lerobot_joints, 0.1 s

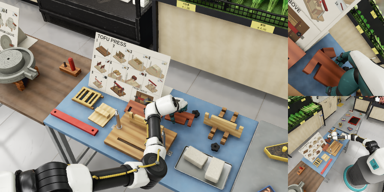R joints 5 58 71 33 -53 31, 399 -702 54, -9 -11 -99, 77 -64 0, 64, tips 15 9 124, 24 88 125, 6 88 125, -10 41 58, -21 40 52. Torso joints 357. Base. Camera -405 -348 1228, 63 -16 -76, -29 -95 -4
{"j1.pos": 4.7, "j2.pos": 58.3, "j3.pos": 71.2, "j4.pos": 33.4, "j5.pos": -53.0, "j6.pos": 30.8, "grip.pos": 67, "thumb_x.pos": 15.1, "thumb_y.pos": 8.7, "thumb_z.pos": 124.5, "index_x.pos": 23.8, "index_y.pos": 87.8, "index_z.pos": 125.4, "middle_x.pos": 6.0, "middle_y.pos": 87.8, "middle_z.pos": 125.3, "ring_x.pos": -10.0, "ring_y.pos": 40.6, "ring_z.pos": 57.6, "little_x.pos": -21.2, "little_y.pos": 40.5, "little_z.pos": 52.0, "t1.pos": 356.9, "forward.pos": 0.0, "left.pos": 0.0, "turn_left.pos": 0.0}

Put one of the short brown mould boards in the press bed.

{"j1.pos": 3.2, "j2.pos": 60.3, "j3.pos": 72.9, "j4.pos": 37.0, "j5.pos": -51.9, "j6.pos": 28.1, "grip.pos": 51, "thumb_x.pos": 17.1, "thumb_y.pos": 38.7, "thumb_z.pos": 119.5, "index_x.pos": 22.8, "index_y.pos": 72.8, "index_z.pos": 124.4, "middle_x.pos": 6.0, "middle_y.pos": 71.8, "middle_z.pos": 122.3, "ring_x.pos": -10.4, "ring_y.pos": 41.0, "ring_z.pos": 57.3, "little_x.pos": -21.2, "little_y.pos": 41.5, "little_z.pos": 51.0, "t1.pos": 357.0, "forward.pos": 0.0, "left.pos": 0.0, "turn_left.pos": 0.0}
